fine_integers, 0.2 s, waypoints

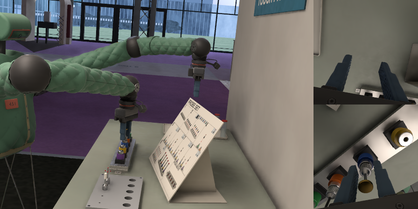R 667 26 925, 0 0 -100, -12 -99 0, 27. L 873 329 1092, 0 0 -100, 30 -95 0, 46. Base. Camera 1301 -1466 1375, -32 93 -19, 94 34 8
66728,2571,92528,-31346,1898,2,2654,87291,32930,109225,31034,4807,-25,4583,0,0,0

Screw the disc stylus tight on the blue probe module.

66748,2564,92498,-31406,1248,16,2654,87294,32930,109216,31039,4807,-34,4583,-2,1,0
